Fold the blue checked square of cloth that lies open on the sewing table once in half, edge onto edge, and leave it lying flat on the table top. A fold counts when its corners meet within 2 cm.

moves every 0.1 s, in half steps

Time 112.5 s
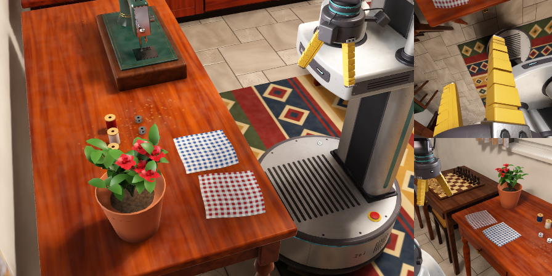C542 R566653473500600500469500595101e583561529

R499502502500500500460
R482506503500496500460
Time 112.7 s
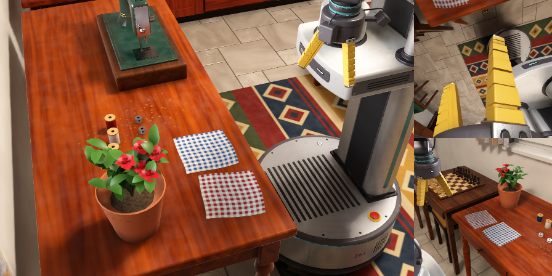C542 R566653473500600500469500595101e583561529

R458514505500490500460
R430526508500484500500
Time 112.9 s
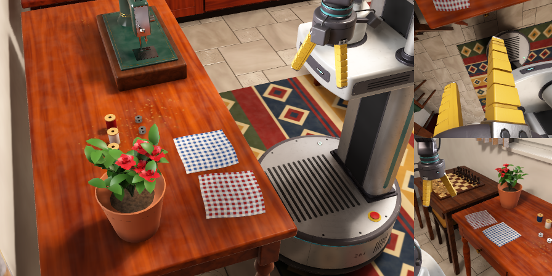C542 R561654474500600500464500593095e582562528

R411534510500478500460
R401540511500476500460
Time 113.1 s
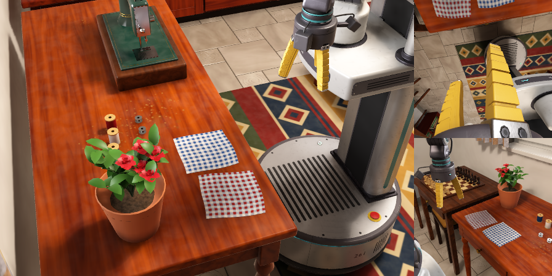C542 R550658475500600501456500590080e577563526

R401546511500476500460
R405552511497476501460
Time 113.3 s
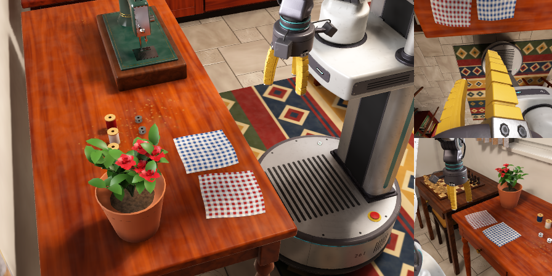C542 R540663476500600501448500586063e571566523

R409556509497476501466
R412562508499478502500
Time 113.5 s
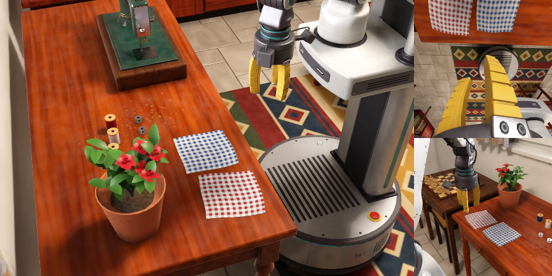C542 R530669477500600500441500581046e565570521

R416568509500480500500
R422576510500480500500
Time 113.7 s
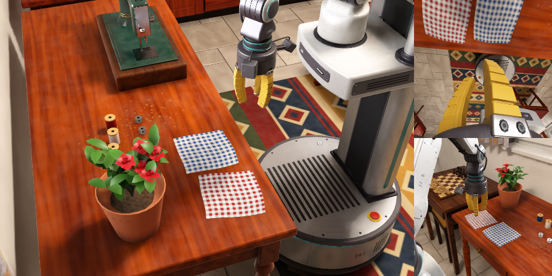C542 R522677478501600501435500576035e557575518

R429582507499482502500
R445572507497486501500
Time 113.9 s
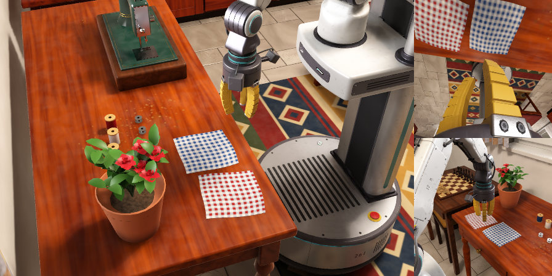C542 R514685478501600501431500572035e550581515

R463554504499490502500
R480534502
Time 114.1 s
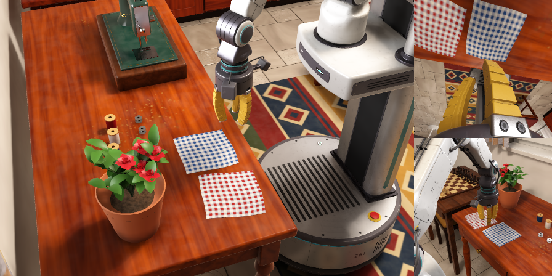C542 R511690479500600501428500570035e546585514

R492520502499498502500
R495508501
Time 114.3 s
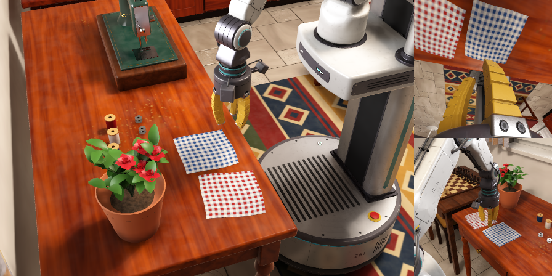C542 R510692479500600500428500569035e545587513

hold
R499502502
R501502503500500500500
hold
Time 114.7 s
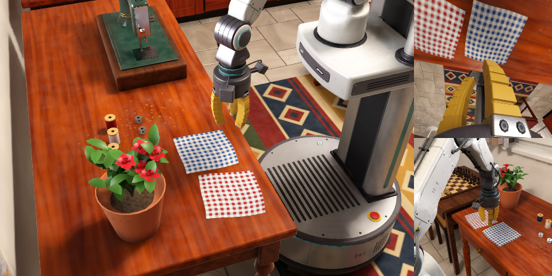C542 R510692479500600500428500569035e545587513

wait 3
R499502502
hold
hold
R500526507500500500511
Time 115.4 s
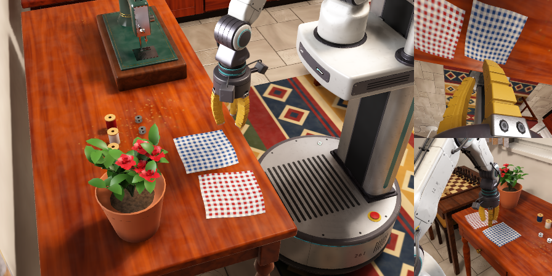C542 R510692479500600500428500569035e545587513

R501548510
R501560510
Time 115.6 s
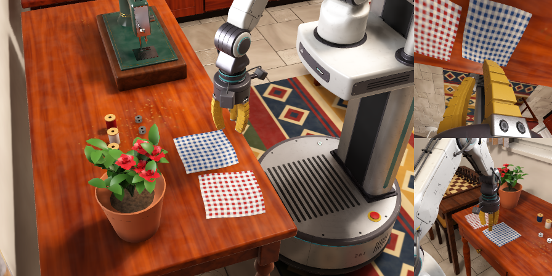C542 R510698480500600500428500569035e543589512

R499558509
R500560507
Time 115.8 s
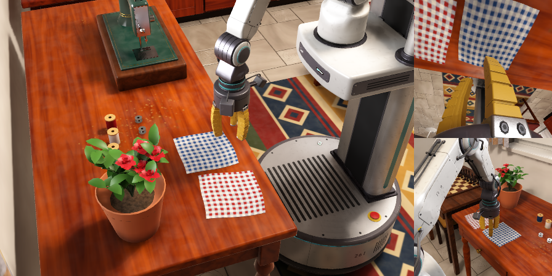C542 R510705481500600500428500569047e541593511

R501560505
R500550504
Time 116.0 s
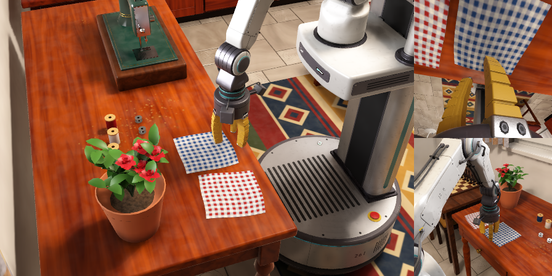C542 R510710481500600500428500569047e539597509

R499534502
R499522502
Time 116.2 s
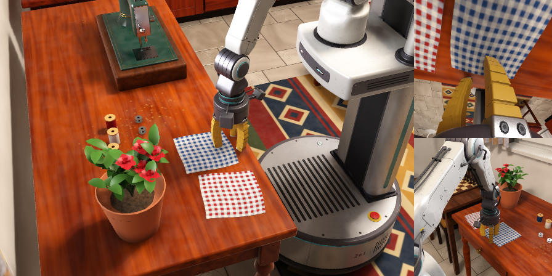C542 R510714481500600500428500569047e538600508

R502516501
hold
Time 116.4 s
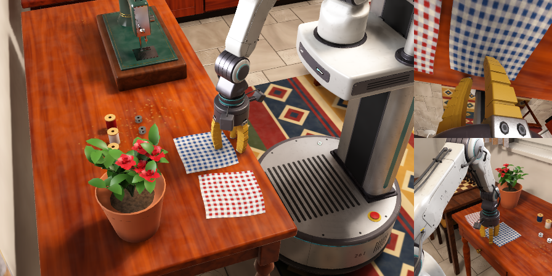C542 R510715481500600500428500569047e538601508

hold
R501504503
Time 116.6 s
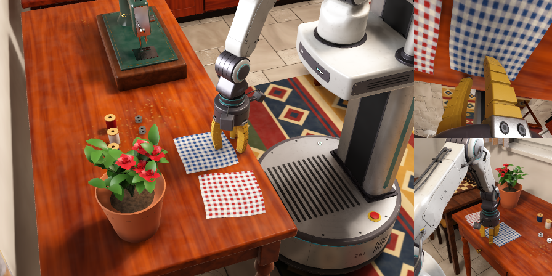C542 R510715481500600500428500569047e538601507

R501504503500500500500
hold
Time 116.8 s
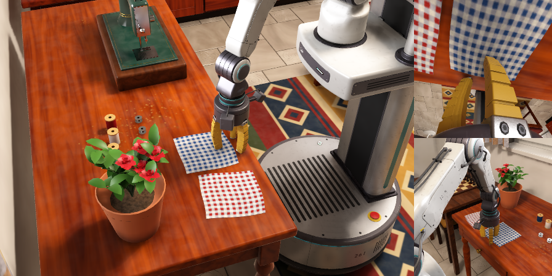C542 R510715481500600500428500569047e538601508

hold
hold
R501506503
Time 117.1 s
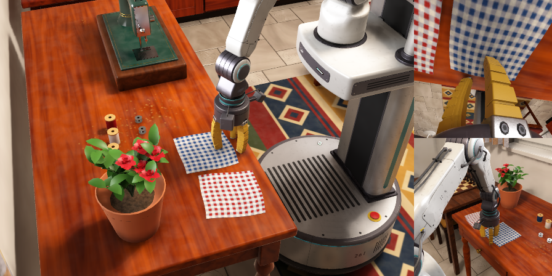C542 R510715481499600500428500569047e538600508

hold
hold
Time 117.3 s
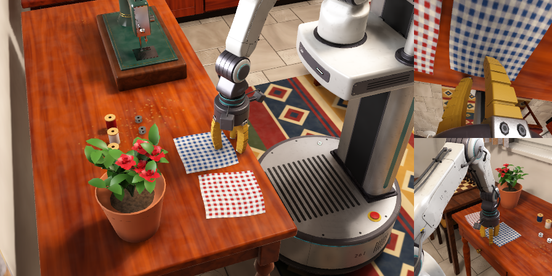C542 R510715481499600500428500569047e538601508

hold
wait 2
R501506503501500498491
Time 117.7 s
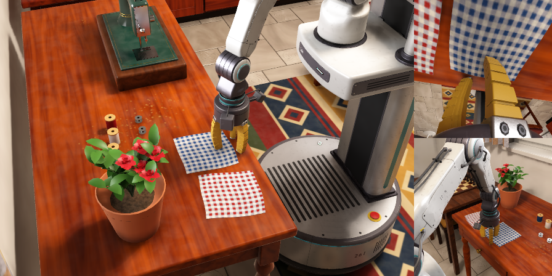C542 R510715481499600499428500569047e538601508

hold
hold
